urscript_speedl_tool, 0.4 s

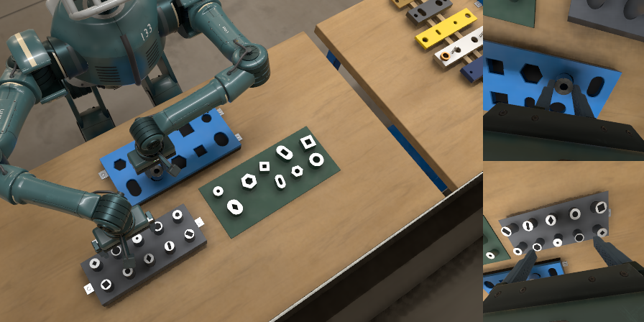R -195 1112 288, 0 100 0, -84 0 -54, 110. L -154 1187 502, 0 100 0, -84 0 -54, 34. Base. Camera 1253, 6 91 41, 100 -6 0

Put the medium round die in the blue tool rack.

speedl(in_tool([0.000, 0.000, 0.000, 0.00, 0.00, 0.00]), a=5) # right
rq_move(0) # right
speedl(in_tool([-0.003, 0.002, 0.013, 0.00, 0.00, 0.00]), a=5) # left
rq_move(255) # left
set_base([0.000, 0.000, 0.000])
